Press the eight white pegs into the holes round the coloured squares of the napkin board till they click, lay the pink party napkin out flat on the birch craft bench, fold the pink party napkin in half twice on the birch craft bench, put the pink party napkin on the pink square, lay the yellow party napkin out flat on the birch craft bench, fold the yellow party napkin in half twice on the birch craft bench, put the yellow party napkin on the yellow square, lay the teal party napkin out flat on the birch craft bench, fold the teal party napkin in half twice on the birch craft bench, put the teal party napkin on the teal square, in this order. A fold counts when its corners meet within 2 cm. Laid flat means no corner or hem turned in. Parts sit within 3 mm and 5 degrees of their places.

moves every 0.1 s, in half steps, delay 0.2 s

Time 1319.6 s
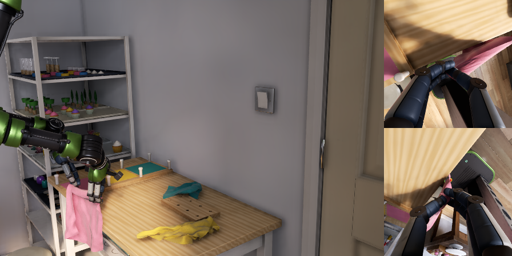C512 R417625555485597520479517404000t500496645i512500645m488502647e355533491 L386625595540591487516479404000t500503644i512504644m488497647e295537582

hold
R500502500 L500502500
R502508502 L502506500
R504512503 L504508503
R505512503502500500500 L505510503
R505512503 L505512503
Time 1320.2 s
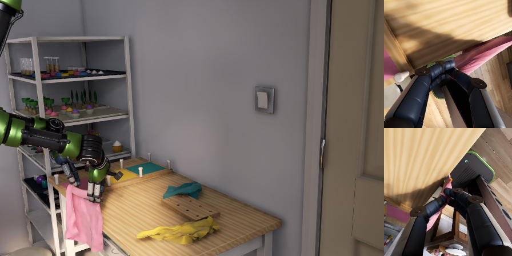C512 R417625555485597520479517404000t500496645i512500645m488502647e355533491 L386625595540591487516479404000t500503644i512504644m488497647e295537582

R504512503 L505514503
R504512503 L505514503
R504512503 L505514503
R504514503 L505514503
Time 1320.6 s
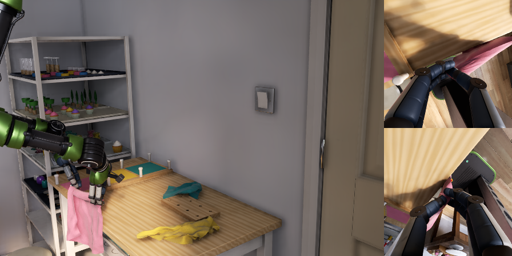C512 R418627556485596521479518404000t500496645i512500645m488502647e356534492 L387627595540591487516479404000t500503644i512504644m488497647e297537583

R505514503 L505512503
R505512503 L505512503
R505512503 L505512503
R505512503 L505512505
